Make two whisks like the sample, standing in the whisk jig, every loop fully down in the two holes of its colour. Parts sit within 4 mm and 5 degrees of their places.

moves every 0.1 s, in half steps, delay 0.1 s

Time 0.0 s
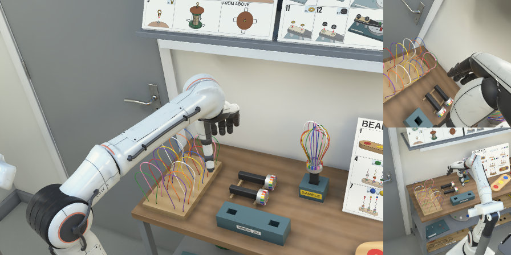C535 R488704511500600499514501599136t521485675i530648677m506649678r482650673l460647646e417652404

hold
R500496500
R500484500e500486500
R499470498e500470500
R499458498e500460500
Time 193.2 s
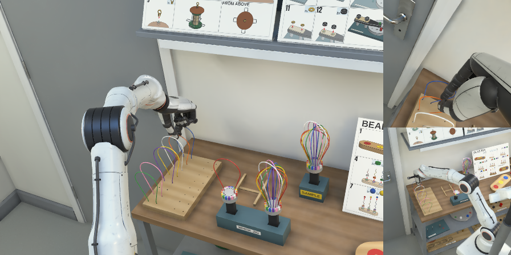C535 R453740581500600500554500584000t521554677i523575678m509562605r486558593l470556584e436640453

Rt500503499i500497499r500500496
Rm500500497l500500498
hold
R502498499
hold
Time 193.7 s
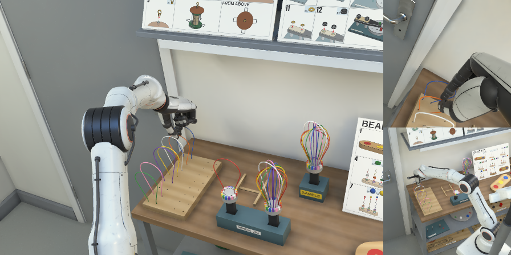C535 R453740581500600500554500584000t521554676i523575678m509562600r486557589l470556581e436640453

hold
R501496497
R501492497
R501488497
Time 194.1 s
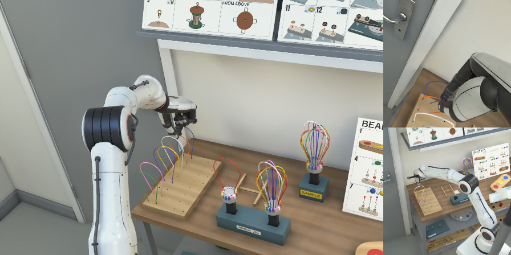C535 R453740581500600500554500584000t521554676i523575678m509562600r486557589l470556581e436640453

R501482497
R501476497
R502466499
R508460495
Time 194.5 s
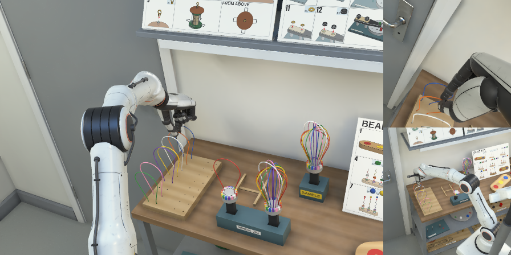C535 R453736581500600500554500584000t521554676i523575678m509562600r486557589l470556581e436639452

R519460488
R538464478
R560466467
R577458454
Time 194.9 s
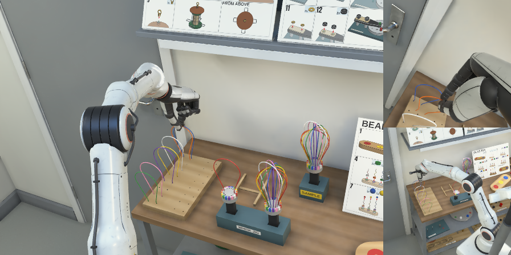C535 R459728578500600500554500584000t521554676i523575678m509562600r486557589l470556581e437636448

R584450445
R576438436499494498500
R555428426497482499500
R537420420498474501500
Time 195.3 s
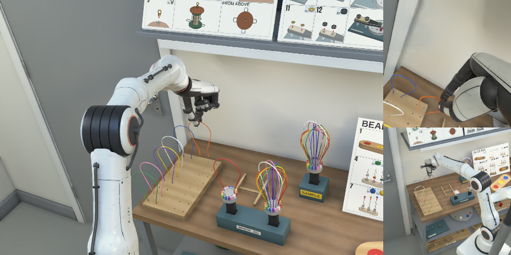C535 R474718568500600501553499585000t521554676i523575678m509562600r486557589l470556581e442630437

R529418418498472501500
R526416418497472499500
R525416419498472501500
R525416416498472501500
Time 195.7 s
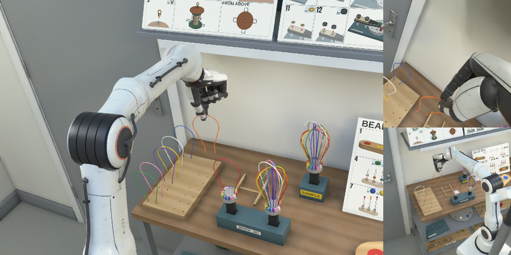C535 R482699549501600501532499595000t521554676i523575678m509562600r486557589l470556581e442622420

R525418416498472501500
R525418419497472502500
R525418419497474502500
R522424422497474502500t501503500m500500499r499501499l500500499
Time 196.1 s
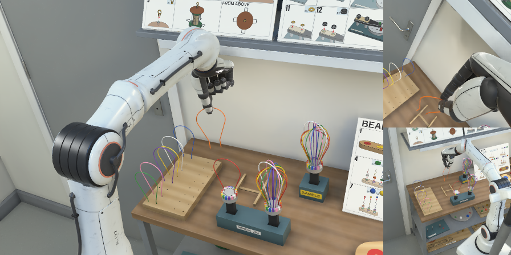C535 R488681531500600501511499599000t521554676i523575678m509562600r486557589l470556581e440620407

R520440431497476502500
R520462438496480500500
R518486442496486500500
R514500451497490502500
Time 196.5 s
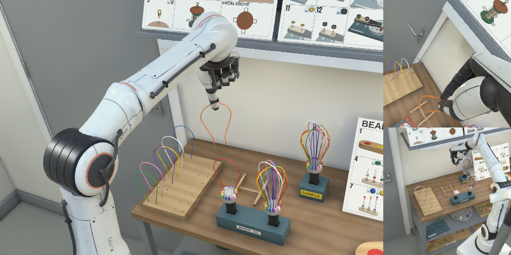C535 R493670516501600501495499600000t521555677i523575678m509562599r486558589l469556580e438619401

R510506463497492502500
R509508476
R506506482
R503504489498498501500
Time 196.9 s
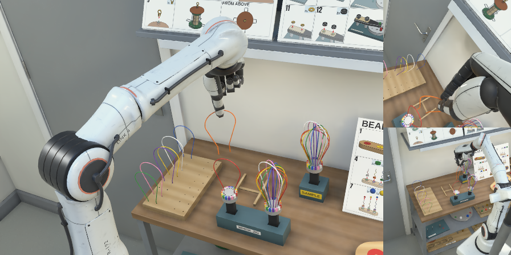C535 R495671509500600501491499600000t521555677i523575678m509562599r485558589l469556580e436619398

hold
hold
hold
hold
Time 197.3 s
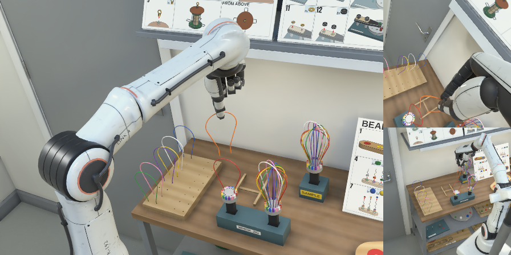C535 R496671508499600500490500599000t521555677i523575678m509562599r485558589l469556580e436619398

hold
hold
hold
R497500499
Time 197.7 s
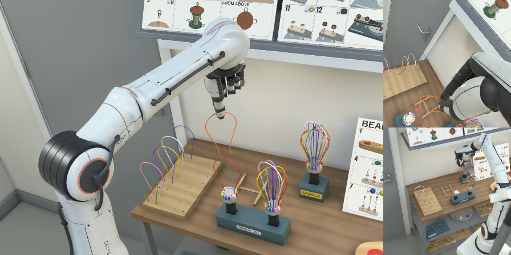C535 R496671508499600500490500599000t521555677i523575678m509562599r485558589l469556580e436619398

hold
hold
hold
R503510505494498501500t501504498i501496499r500500499
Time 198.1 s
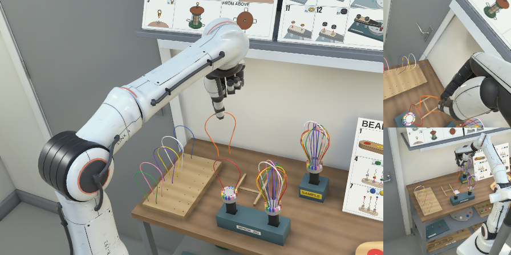C535 R495671509499600500490500599000t521555677i523575678m509562599r485558589l469556580e436619398

R506522510489498502500m500500499l501501499
R506530510m500500498r500500498
R500526504498500501500l501501499
R499524498
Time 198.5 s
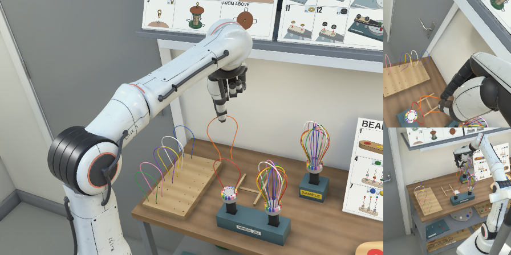C535 R496676510498600495489505599000t522555676i524575678m509562598r486558587l470557579e439619402

R499526498
R498534497500506500500
R498546497500512500500
R500556496500520500500
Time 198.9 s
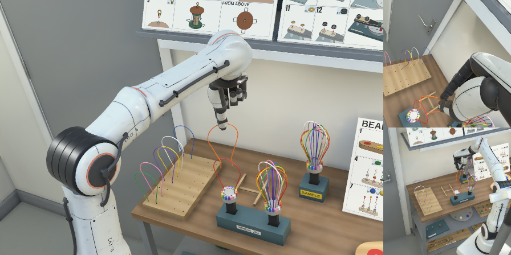C535 R496683510498600495492505600000t522555676i524575678m509562598r486558587l470557579e439619401

R499562494502528499500
R499562494502528499500
R499558494502524499500
R498548497502516499500
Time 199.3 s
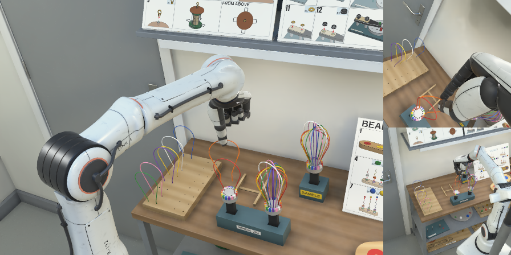C535 R496697509496600495511505599000t522555676i524575678m509562598r486558587l470557579e436619398

R499538498501508497500
R499526498
R499516498
hold
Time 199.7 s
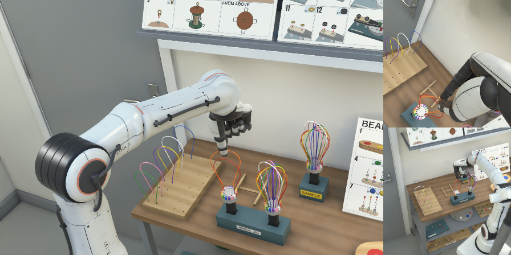C535 R495705509497600495516505599000t522555676i524575678m509562598r486558587l470557579e435619397

hold
hold
hold
hold
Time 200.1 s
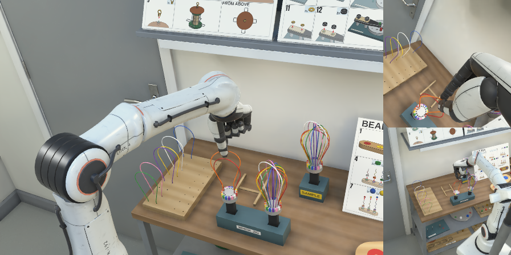C535 R495705509497600496516505599000t522555676i524575678m509562598r486558587l470557579e435619397

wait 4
R502500499
R500502500
R500502500
R500502500
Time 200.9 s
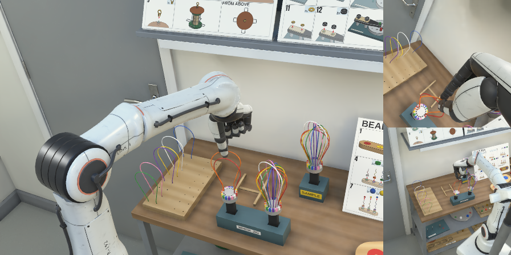C535 R496705509497600496516505599000t522555676i524575678m509562598r486558587l470557579e435619398

R501502502
R501502502
hold
R500500500
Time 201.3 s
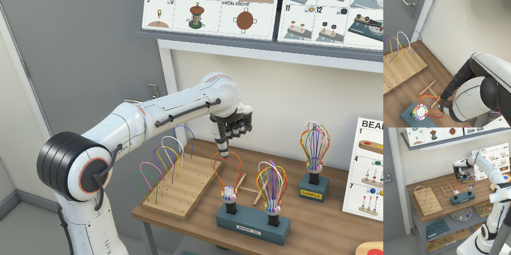C535 R496706509497600495516505599000t522555676i524575678m509562598r486558587l470557579e436619398

R500502500
R500506500
R499506498
R499506498
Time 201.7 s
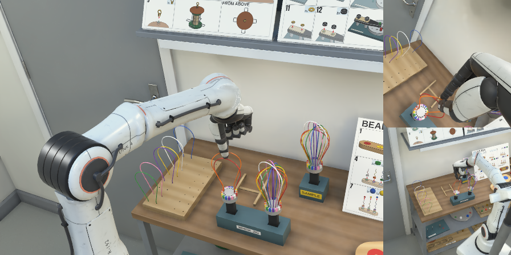C535 R496707510497600495516505599000t522555676i524575678m509562598r486558587l470557579e436619398

R499506498
R500508500
R500508500
R500508500t500503499i500497499l500500499
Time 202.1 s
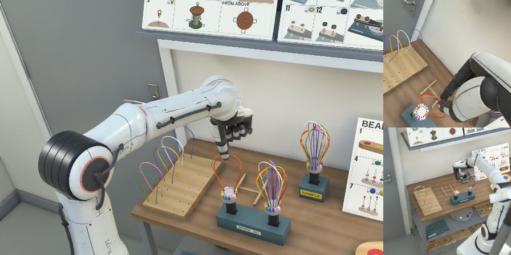C535 R496709510497600496516505599000t522555676i524575678m509562598r486558587l470557579e436619399

R501508502t500501500i500499500l500500499
R499508503t500499500i500501500l500500501
R499506503t500499500i500501500l500500501
R500502500t500498500i500502500
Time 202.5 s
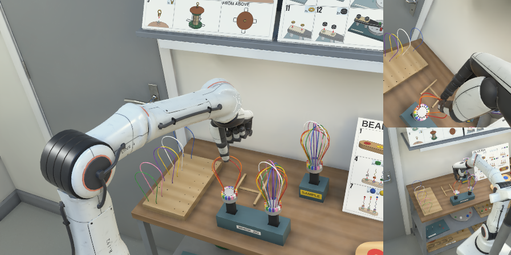C535 R496711510497600495516505599000t522554676i524576679m509562597r486558586l469557579e437619400

Rt500497500i500503500l501500500
Rt500495500i499507500m500500501r500500501l501500501
Rt500497500m500500504r500500503l501500502
Rm500499505r500498504l501498504
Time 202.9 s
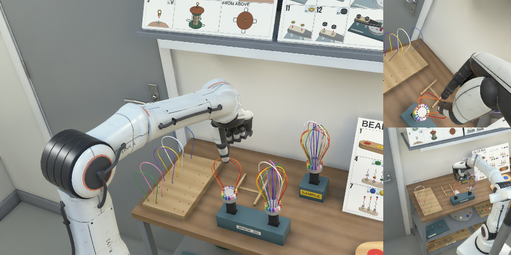C535 R496711510497600496516505599000t521550676i523581678m509562598r486558587l469557579e437619400

R499496498m500499505r500499504
R497480499m499500503r500500503l500500502
R493464504500502500500m499501502r500500503l500500502
R474464526500506500500m500501502r500500502
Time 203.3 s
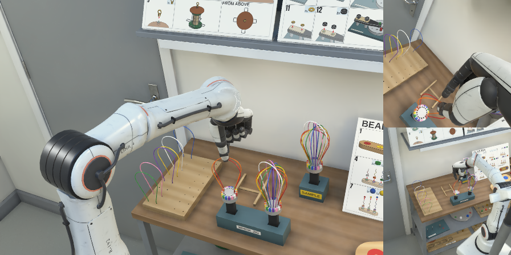C535 R496709511497600496517505599002t521549676i523584679m509561604r486557592l469556583e437619399

R449476551500512500500m500500501l501500501
R433492570502514499500
R424506578503516498500
R422522579503518498500
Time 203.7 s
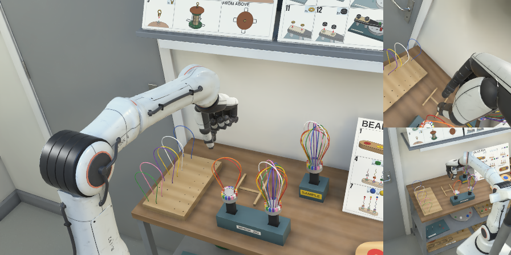C535 R487705520497600496524505597002t521549676i523584679m509562605r486557594l470555584e436619400

R424536575503518498500
R426544574503518498500
R426546574504518500500
R424548575504518500500
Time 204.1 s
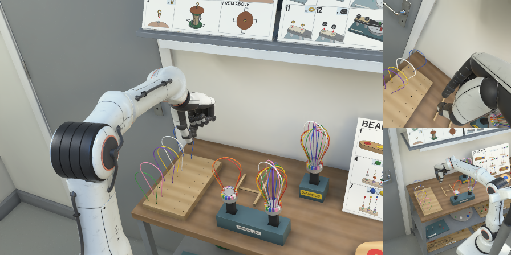C535 R468713540498600497539503592002t521549676i523584679m509562605r486557594l470556585e437620409

R429546572503518498500
R434542567503516498500
R443536556504514500500
R453530546504510500500
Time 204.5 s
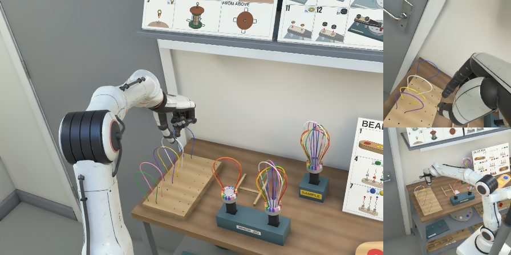C535 R455721554499600498549502587002t521549676i523584679m509562605r486557594l470556585e436624425

R464524537503506498500
R470520528
R478518521
R489510512
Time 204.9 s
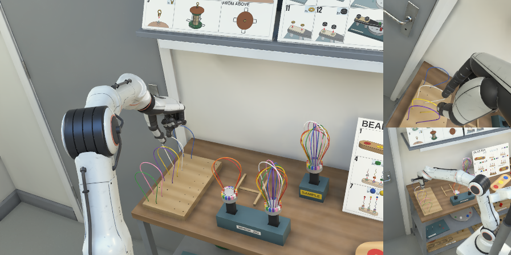C535 R445728563500600499554500584002t521549676i523584679m509562605r486557594l470556585e433627434

hold
R501496497501500502500
hold
hold
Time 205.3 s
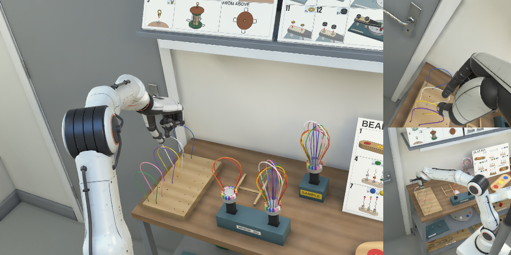C535 R444729564500600500554500584002t521549676i523584679m509562605r486557594l470556585e433628436

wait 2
R502498496
hold
R503498498
hold
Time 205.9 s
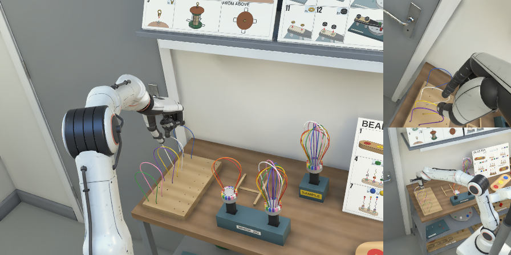C535 R444729564500600500554500584002t521549676i523584679m509562605r486557594l470556585e433628436

hold
hold
R502510503
R504522507
R505526504
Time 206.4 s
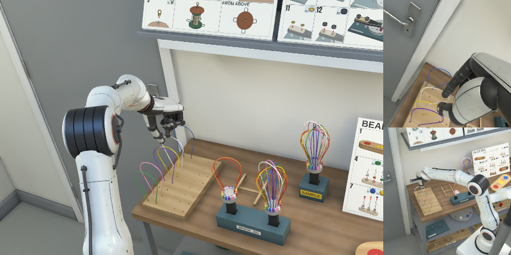C535 R444730565500600500554500584002t521549676i523584679m509562605r486557594l470556585e433629437

R501524497
R496522490
R494520487
R496516490
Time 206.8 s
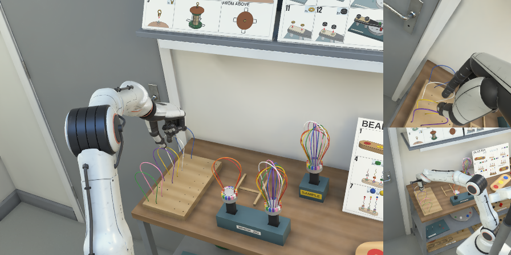C535 R445736565500600499554501584002t521549676i523584679m509562605r486557594l470556585e433630439

R500514493
R502508496
R502502499
hold
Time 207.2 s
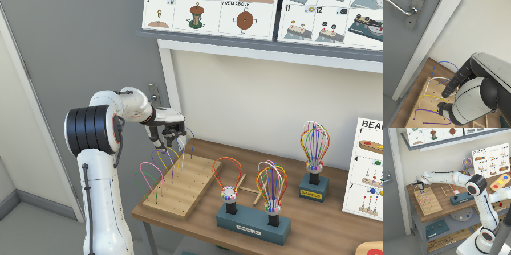C535 R444739564500600500554500584002t521549676i523584679m509562605r486557594l470556585e433630439

Rt500504500i501493499
hold
Rt500504500
Rt500504500i500496500
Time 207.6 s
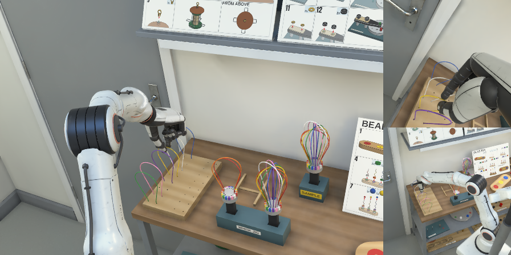C535 R444739564500600500554500584000t522553676i523577678m509562605r486557594l470556585e433630439

hold
Rt500504500i500497500
Rt500502499i500498499m500500499r500500499l500500499
Rt500501499m500500497r500501497l500500498
Rm500500496l500500497
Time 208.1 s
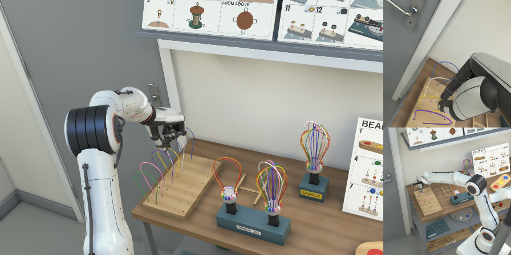C535 R444739564500600500554500584000t521555677i523576678m509562605r486557593l470556584e433630439

Rt500502499r500501497l501501497
hold
hold
R502498499t500502500m500500499r500500499
R503498501
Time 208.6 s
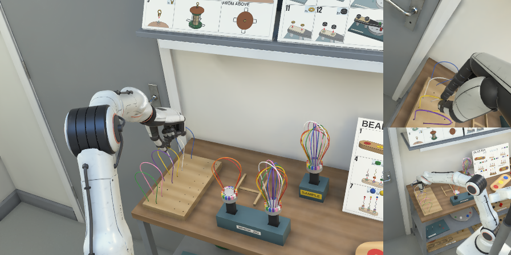C535 R444739564500600500554500584000t521555676i523576678m509562601r486558589l470557581e433630439

R504496502
R505496504
R504494502
R503492501
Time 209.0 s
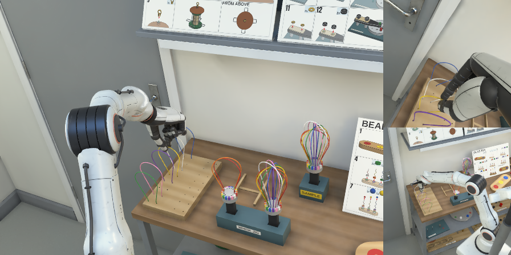C535 R445739565500600500554500584000t521555676i523576678m509562600r486558589l470557581e433630440

R502486499
R501480497
R501470497
R501460497
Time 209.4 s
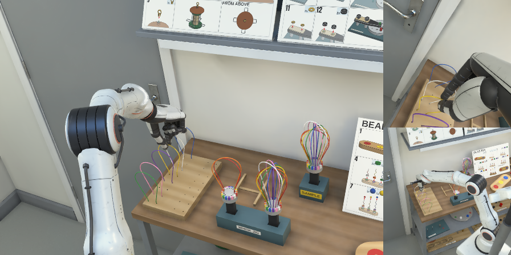C535 R445736565500600500554500584000t521555676i523576678m509562600r486558589l470557581e433630439

R510456494
R520456487
R538448478
R556440470
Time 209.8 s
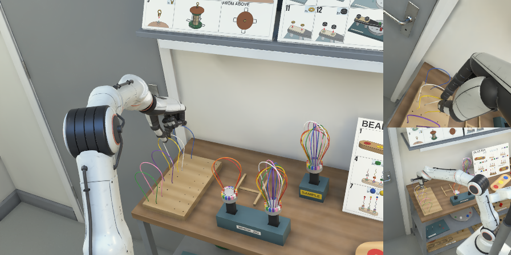C535 R447728564500600500554500584000t521555676i523576678m509562600r486558589l470557581e434628435

R570430461
R575424458500498500500
R571422451500492500500
R560426449499484498500
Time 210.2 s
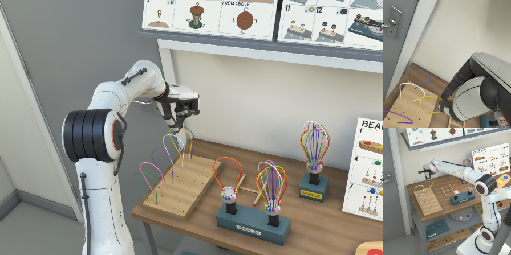C535 R461713557500600501554500584000t521555676i523576678m509562600r486558589l470557581e437624425

R541440456499478498500
R529454463500476500500
R524462466498474501500
R521462466497474499500
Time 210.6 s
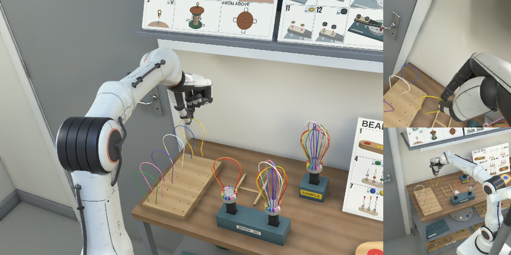C535 R471700548500600501540499592000t521555676i523576678m509562600r486558589l470557581e438621415

R521462466497476499500
R523460465500476500500
R522460463501474502500
R523458462498474501500
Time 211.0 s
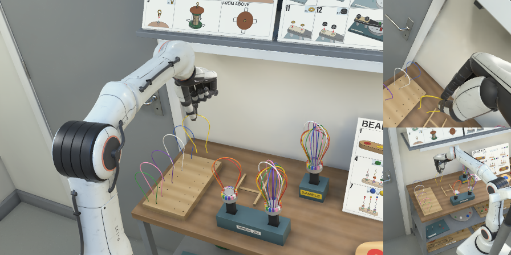C535 R475693541500600500524500597000t521555676i523576678m509562600r486558589l470557581e438620409

R530448453498466501500
R535436443498458501500
R540426435498452501500
R540428432498452501500
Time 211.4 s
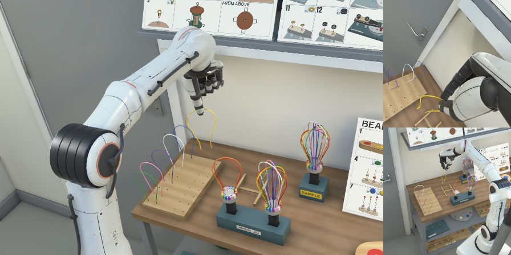C535 R482681531500600501496499600000t521555676i523576678m509562600r486558589l470557581e439619406

R537444442498458501500
R530462453497464502500
R527482457494472501500
R530496453494482501500
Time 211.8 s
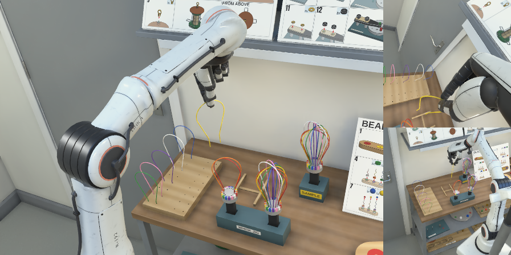C535 R488669520500600502468498595000t521555676i523576678m509562600r486558589l470557580e443620407

R526504458497488502500
R519510467497490502500
R512510478496494500500
R508508486
